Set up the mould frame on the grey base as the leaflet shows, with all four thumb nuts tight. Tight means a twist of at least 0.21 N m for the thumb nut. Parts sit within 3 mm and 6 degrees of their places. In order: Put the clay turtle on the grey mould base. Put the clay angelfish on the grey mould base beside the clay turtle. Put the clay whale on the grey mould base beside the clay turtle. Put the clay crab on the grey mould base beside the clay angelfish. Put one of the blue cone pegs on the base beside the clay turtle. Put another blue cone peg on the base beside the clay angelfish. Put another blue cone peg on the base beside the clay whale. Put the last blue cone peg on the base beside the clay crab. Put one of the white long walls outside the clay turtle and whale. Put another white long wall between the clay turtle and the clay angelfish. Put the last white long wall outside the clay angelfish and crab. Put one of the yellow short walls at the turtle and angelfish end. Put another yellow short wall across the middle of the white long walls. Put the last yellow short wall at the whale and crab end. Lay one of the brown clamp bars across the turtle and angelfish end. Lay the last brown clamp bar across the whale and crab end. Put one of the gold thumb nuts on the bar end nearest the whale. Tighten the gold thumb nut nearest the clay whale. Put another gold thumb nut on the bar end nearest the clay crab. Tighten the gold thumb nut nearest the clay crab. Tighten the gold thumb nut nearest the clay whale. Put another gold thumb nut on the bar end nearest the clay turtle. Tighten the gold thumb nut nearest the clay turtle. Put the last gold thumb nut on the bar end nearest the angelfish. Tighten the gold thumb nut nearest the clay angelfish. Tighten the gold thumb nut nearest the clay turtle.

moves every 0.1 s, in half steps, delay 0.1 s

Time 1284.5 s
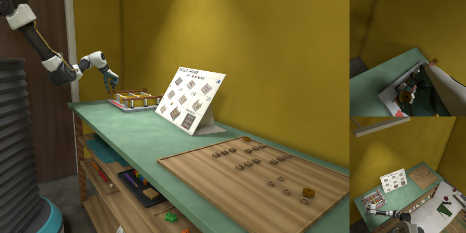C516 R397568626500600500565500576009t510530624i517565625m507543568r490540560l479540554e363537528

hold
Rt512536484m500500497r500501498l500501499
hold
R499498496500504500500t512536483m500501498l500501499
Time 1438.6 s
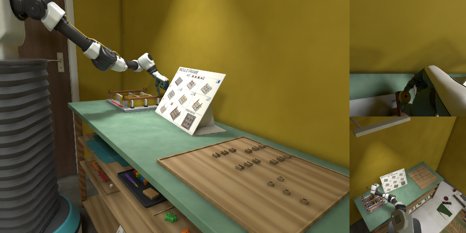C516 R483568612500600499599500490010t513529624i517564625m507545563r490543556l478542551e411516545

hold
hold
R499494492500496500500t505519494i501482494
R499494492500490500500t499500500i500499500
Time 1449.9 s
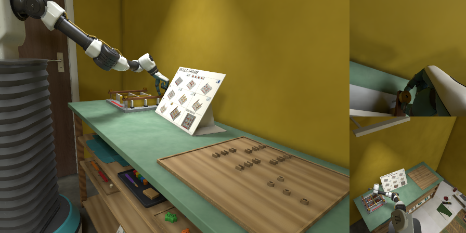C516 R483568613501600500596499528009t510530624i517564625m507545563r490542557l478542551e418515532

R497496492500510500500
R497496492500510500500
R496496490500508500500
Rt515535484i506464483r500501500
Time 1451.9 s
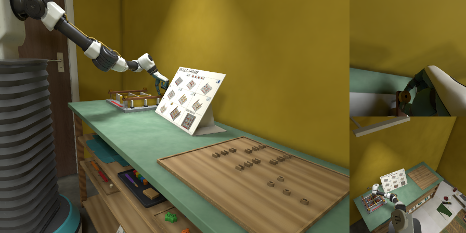C516 R483568612501600499599500514010t514529624i517565626m507545563r490543556l478542551e415516537

Rt505510497i501490497
Rt500499500i500501500
Rt500497500i499503500
Rt500495500i499504500
Rt501491500i499507499m500499505r500498503l501498502
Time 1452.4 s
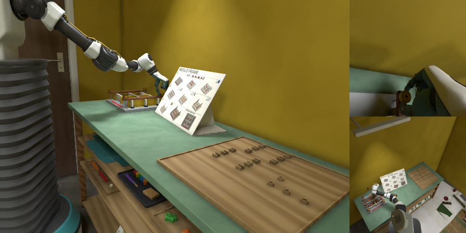C516 R483568612500600499599500513015t513526624i516568626m507545563r490543556l478542551e415516537

Rt501494500m500498507r500497504l501498503
Ri499502500m499498507r500500505l500498506
Rt501501500m499500506r500500504l500499505
Rr500500502
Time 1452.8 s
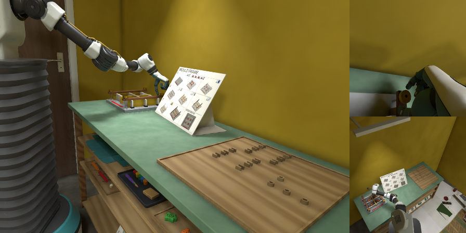C516 R483568612500600499599500513022t514520624i515573626m506543571r490541562l478539557e415516537

R497490492m500500502r500500502l501500502
R497468492m500500502r500500502l501500502
R492444491500496498500r500500502
R477444498500482498500m500501501r500500502l500500501
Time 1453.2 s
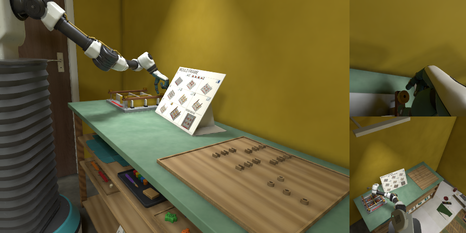C516 R482562612501600499599499515021t515521624i515573626m506543574r490541565l479539559e417514535

R458462505498468500500
R445482511500460500500r500499501
R443490513500458500500
R443496513500458502500
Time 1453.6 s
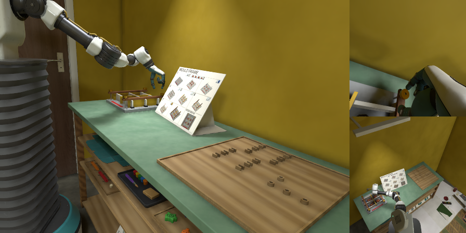C516 R473559615502600498593499538021t515521624i515573626m506544574r490540566l479539560e421512527

R445494513500458502500
R445494511502458502500
R445494511502460500500
R445496511502460500500
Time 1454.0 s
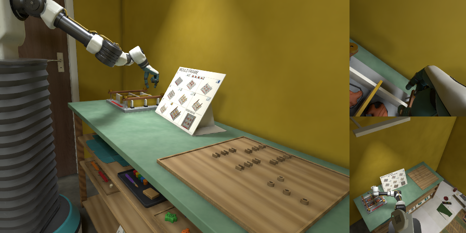C516 R462559619502600499578499563021t515521624i515573626m506544574r490540566l479539560e424509521

R445496513500460500500
R445496513500458500500
R443494513500458502500
R445496511500458502500
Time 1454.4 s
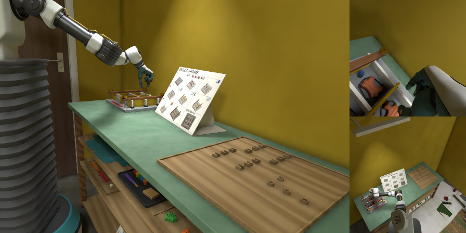C516 R451559623502600499557500582021t515521624i515573626m506544574r490540566l479539560e424509520

R447496511500460500500
R445496513502460500500
R445496513502460502500
R443496513502458502500
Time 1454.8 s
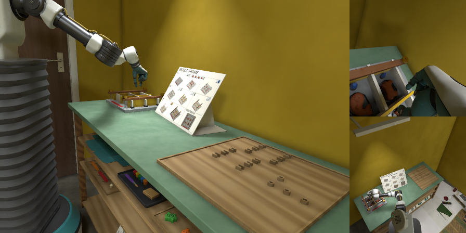C516 R440559626502600500531500595021t515521624i515573626m506544574r490540566l479539560e424510520

R445496513500458500500
R445496513500458500500
R445496513500460500500
R445496513500460502500
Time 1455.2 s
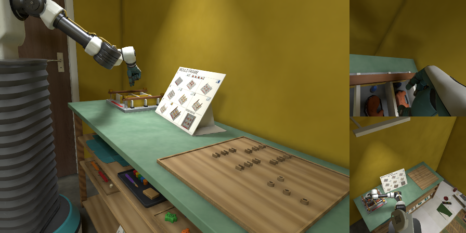C516 R428559630502600500500500600021t515521624i515573626m506544574r490540566l479539560e421513523

R446496515500460502500
R444498515500458500500
R444498515500458500500
R445496513500460500500
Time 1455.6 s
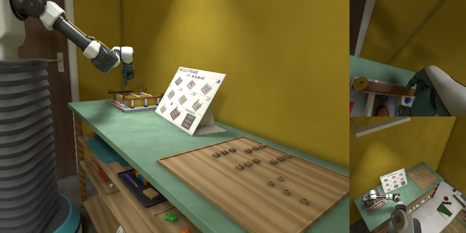C516 R417559634501600500471500596021t515521624i515573626m506544574r490540566l479539560e416518529

R445496513500460500500
R445496513500458500500
R446498515500458500500
R446498515500460500500
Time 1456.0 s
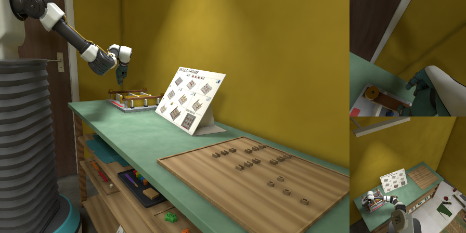C516 R407559638501600500448500585021t515521624i515573626m506544574r490540566l479539560e409522538

R448498515500462500500
R455496511500466500500
R467496507500474500500
R480496501
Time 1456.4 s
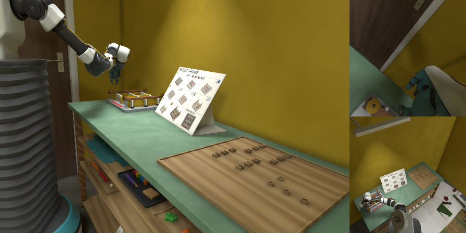C516 R399559641501600500429500571021t515521624i515573626m506544574r490540566l479539560e402524546

R493498497500496500500
R499498496
hold
hold
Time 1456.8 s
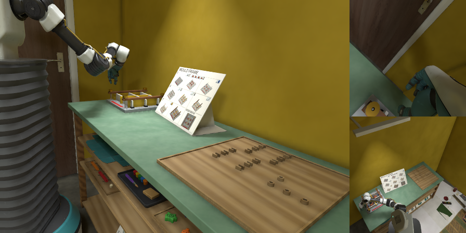C516 R398559641501600500428500569021t515521624i515573626m506544574r490540566l479539560e401524547

hold
B499500499
B494501491
B485502475
B474503457
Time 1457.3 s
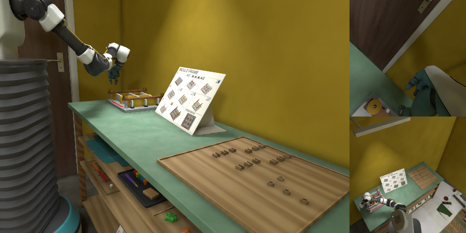C516 R403559634501600500431501573021t515521624i515573626m506544574r490540566l479539560e402524542

B465504443
B459505435
B457505432
B457505432
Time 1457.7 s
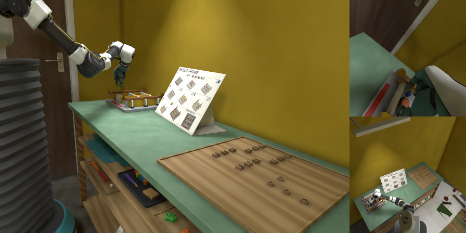C516 R418557601502600500444501583021t515521624i515573626m506544574r490540566l479539560e405523510

B465504443
R512508502500500502500 B476503459
B487502477
hold
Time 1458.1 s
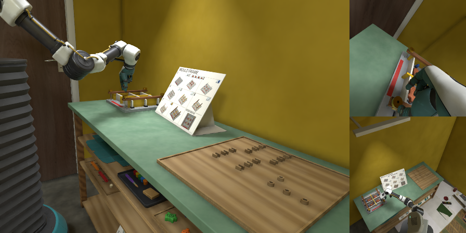C516 R431558575500600501455500589021t515521624i515573626m506544574r490540566l479539560e404523488

hold
hold
hold
hold
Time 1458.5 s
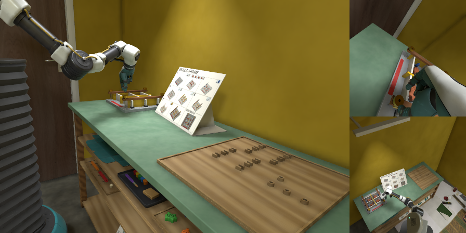C516 R430558576501600500455500589021t515521624i515573626m506544574r490540566l479539560e404523487

hold
hold
hold
R503514504500498500500
